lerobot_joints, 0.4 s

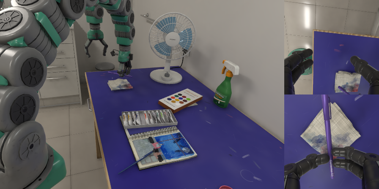R joints -25 19 4 14 -5 23 4, 701 15 66, -1 -1 -100, 96 28 -1, 3, tips 0 -12 129, 12 8 130, -12 9 130. L joints 11 16 -6 15 9 24 145, 714 252 132, 0 0 -100, 86 -50 0, 76, tips 0 47 145, 12 -46 146, -12 -46 146. Camera -11 -615 498, 71 50 -50, 60 -80 7
{"right_j1.pos": -24.7, "right_j2.pos": 18.7, "right_j3.pos": 4.2, "right_j4.pos": 14.0, "right_j5.pos": -5.1, "right_j6.pos": 22.8, "right_j7.pos": 3.6, "right_grip.pos": 2, "right_thumb_x.pos": 0.0, "right_thumb_y.pos": -12.1, "right_thumb_z.pos": 128.6, "right_index_x.pos": 11.5, "right_index_y.pos": 7.7, "right_index_z.pos": 130.1, "right_middle_x.pos": -11.5, "right_middle_y.pos": 8.6, "right_middle_z.pos": 129.8, "left_j1.pos": 11.3, "left_j2.pos": 15.7, "left_j3.pos": -6.4, "left_j4.pos": 15.3, "left_j5.pos": 9.3, "left_j6.pos": 23.6, "left_j7.pos": 145.0, "left_grip.pos": 60, "left_thumb_x.pos": 0.0, "left_thumb_y.pos": 46.8, "left_thumb_z.pos": 145.2, "left_index_x.pos": 11.5, "left_index_y.pos": -45.8, "left_index_z.pos": 146.3, "left_middle_x.pos": -11.5, "left_middle_y.pos": -45.9, "left_middle_z.pos": 146.1}

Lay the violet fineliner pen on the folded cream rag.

{"right_j1.pos": -24.4, "right_j2.pos": 19.0, "right_j3.pos": 4.2, "right_j4.pos": 14.4, "right_j5.pos": -5.1, "right_j6.pos": 21.8, "right_j7.pos": 3.6, "right_grip.pos": 0, "right_thumb_x.pos": 0.0, "right_thumb_y.pos": -9.3, "right_thumb_z.pos": 127.2, "right_index_x.pos": 11.5, "right_index_y.pos": 4.4, "right_index_z.pos": 128.3, "right_middle_x.pos": -11.5, "right_middle_y.pos": 6.5, "right_middle_z.pos": 128.8, "left_j1.pos": 11.3, "left_j2.pos": 15.8, "left_j3.pos": -6.4, "left_j4.pos": 15.3, "left_j5.pos": 9.3, "left_j6.pos": 23.7, "left_j7.pos": 145.0, "left_grip.pos": 60, "left_thumb_x.pos": 0.0, "left_thumb_y.pos": 47.1, "left_thumb_z.pos": 145.0, "left_index_x.pos": 11.5, "left_index_y.pos": -46.1, "left_index_z.pos": 146.3, "left_middle_x.pos": -11.5, "left_middle_y.pos": -46.2, "left_middle_z.pos": 146.1}
